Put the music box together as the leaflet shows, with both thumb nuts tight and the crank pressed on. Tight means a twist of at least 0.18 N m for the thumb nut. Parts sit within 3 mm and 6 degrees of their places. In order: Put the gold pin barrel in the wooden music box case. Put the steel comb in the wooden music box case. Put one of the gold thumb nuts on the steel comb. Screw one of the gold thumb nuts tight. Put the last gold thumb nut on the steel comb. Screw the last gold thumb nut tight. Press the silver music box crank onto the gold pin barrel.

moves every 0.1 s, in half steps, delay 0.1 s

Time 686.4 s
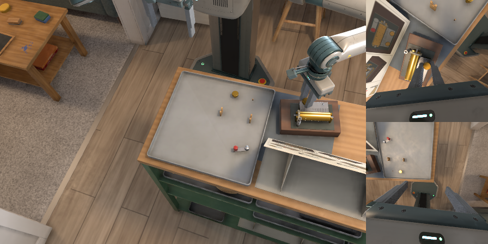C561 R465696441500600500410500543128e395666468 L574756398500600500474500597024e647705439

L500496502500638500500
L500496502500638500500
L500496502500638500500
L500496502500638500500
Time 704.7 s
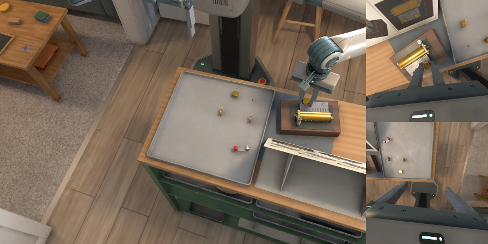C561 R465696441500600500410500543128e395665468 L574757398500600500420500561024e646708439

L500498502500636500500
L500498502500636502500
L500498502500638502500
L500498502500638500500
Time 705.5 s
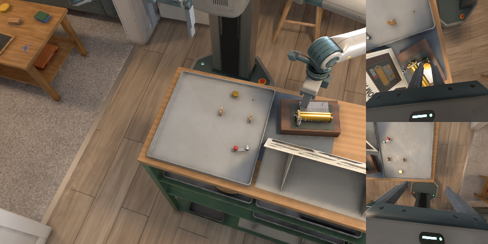C561 R465696441500600500410500543128e395665468 L574757398500600500556500583024e646709439

L500498502500636500500
L500498502500636500500
L500498502500636500500
L500498502500638500500
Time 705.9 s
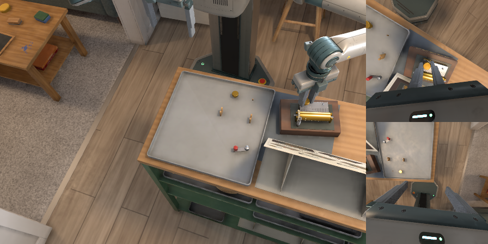C561 R465696441500600500410500543128e395665468 L574757398500600500597500522024e646709439

L500498502500638500500
L500498502500634500500
L500498502500616500500
L500498502500592500500
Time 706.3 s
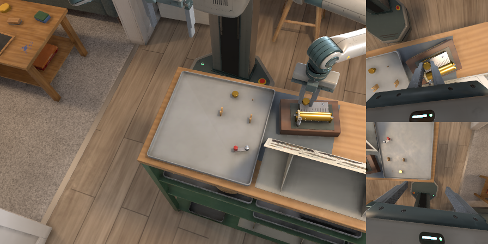C561 R465696441500600500410500543128e395665468 L574757398500600500587500450024e646709439

L500498502500560500500
hold
hold
hold
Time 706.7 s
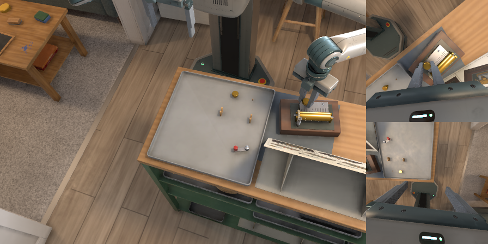C561 R465696441500600500410500543128e395665468 L574757398500600500566500425024e646710439

hold
hold
L500498502500500500514
L500498502500500500510
hold
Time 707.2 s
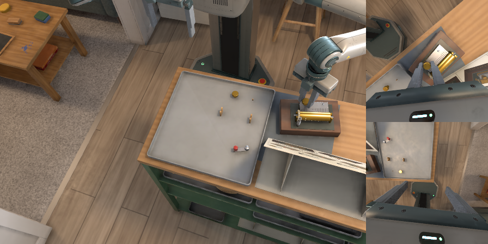C561 R465696441500600500410500543128e395665468 L574757398500600500565500424038e646710439

hold
L498498502500488500500
L498498502500468500500
L498498502500438500500
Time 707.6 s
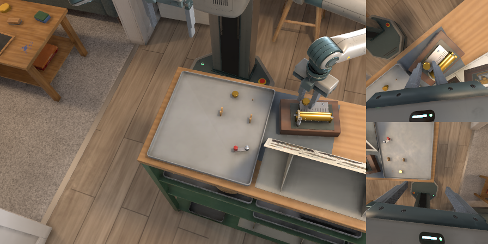C561 R465696441500600500410500543128e394665468 L574757398500600501567500426034e646710439

L500498502500408500500
L500496504498384500500
L500496504498370500500
L500496504498364500500
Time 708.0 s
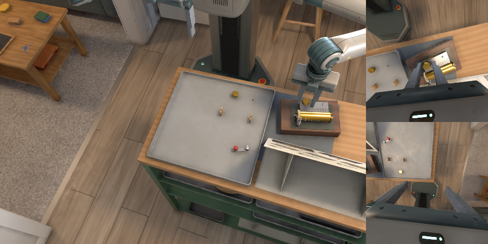C561 R465696441500600500410500543128e394665468 L574757398500600500595500467034e646710439

L500498502500364500500
L500498502500364500500
L498498502500364500500
L498498504500362500500
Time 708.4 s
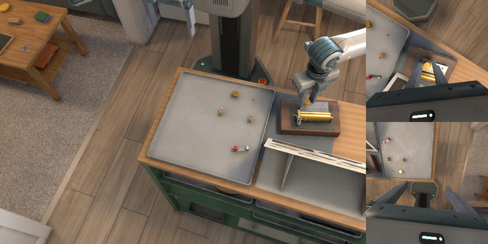C561 R465696441500600500410500543128e394665468 L575757398500600500591500541034e646709439

L498498504500362500500
L500498502500362500500
L500498502500362500500
L500498502500362500500
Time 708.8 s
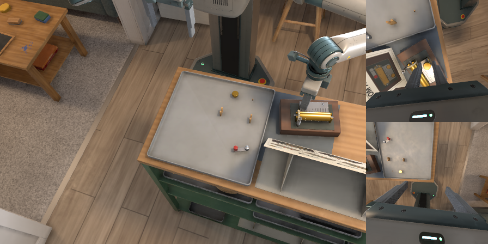C561 R465696441500600500410500543128e394665468 L574757398500600500538500592034e646709439

L500498504500364500500
L500498504500364500500
L500498504500364500500
L498498502500362500500
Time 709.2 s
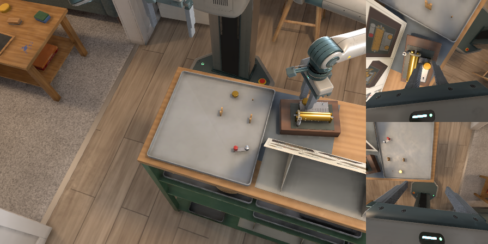C561 R465696441500600500410500543128e394665468 L575757398500600500465500594034e646709439

L498498502500362500500
L498498502500362500500
L500496502500364500500
L500496502500364500500
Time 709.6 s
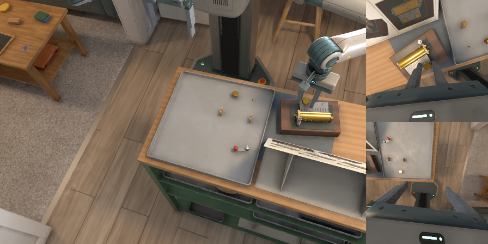C561 R465696441500600500410500543128e394665468 L574757398500600500410500544034e646709439

L500496502500364500500
L500498502500362500500
L500498504500362500500
L498498504500362500500
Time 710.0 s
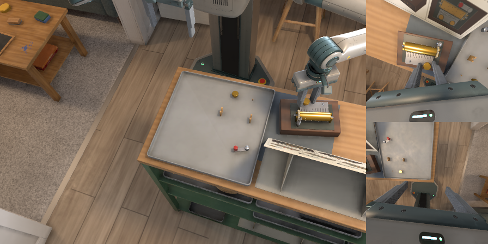C561 R465696441500600500410500543128e394665468 L575757398500600500404500470034e646709439

L498498504500362500500
L498498504500364500500
L500498502500364500500
L500498502500374500500
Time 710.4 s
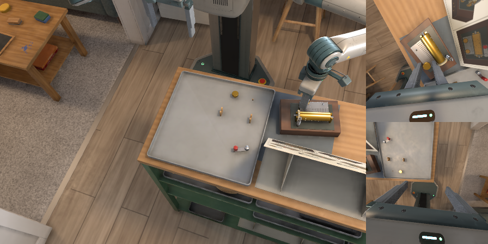C561 R465696441500600500410500543128e394665468 L574757398500600500443501418034e646710439

L500496502500394500500
L500496504500424500500
L498496504498456500500
hold
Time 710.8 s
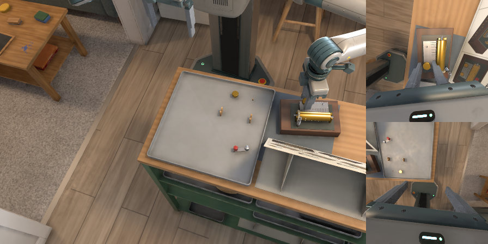C561 R465696441500600500410500543128e394665468 L574757398500600501505501400034e646710439

L498498502
hold
L500498502
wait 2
L500498502500500500497
L500498502500500500508
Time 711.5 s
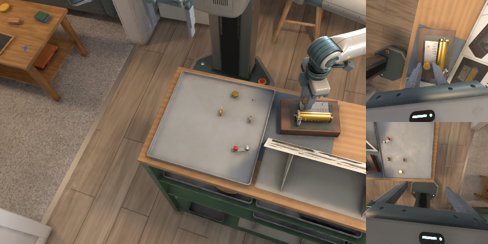C561 R465696441500600500410500543128e394665468 L574757398500600500510500400034e646710439

hold
L500498504500500500497
hold
L498498504500500500497
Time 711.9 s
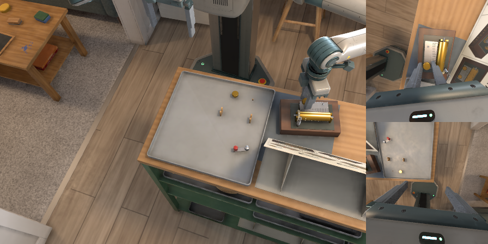C561 R465696441500600500410500543128e394665468 L574757398500600500510500400029e646709439

hold
L498498502500500500497
hold
hold
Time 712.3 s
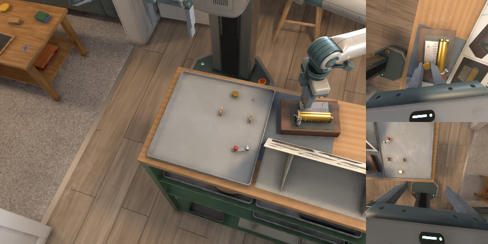C561 R465696441500600500410500543128e394665468 L574757398500600500510500400025e646710439

L500496502500512500500
L500496502500532500500
L500496502500564500500
L500496502500596500500
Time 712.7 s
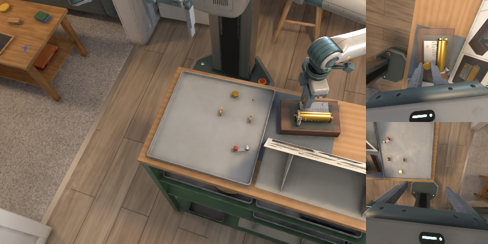C561 R465696441500600500410500543128e394665468 L574757398500600501501501400025e646710439

L500498502500622500500
L500498502500636500500
L500498502500640500497
L500498502500642500496
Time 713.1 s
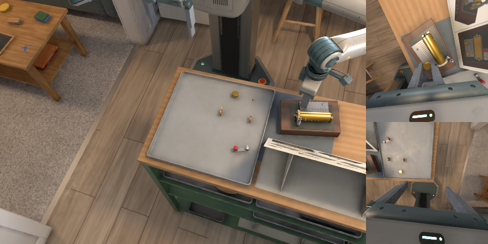C561 R465696441500600500410500543128e394665468 L574757398500600501440501420024e646710439

L500498502500642500508
L500498502500644500500
L500498502500644500500
L500498502500644500500
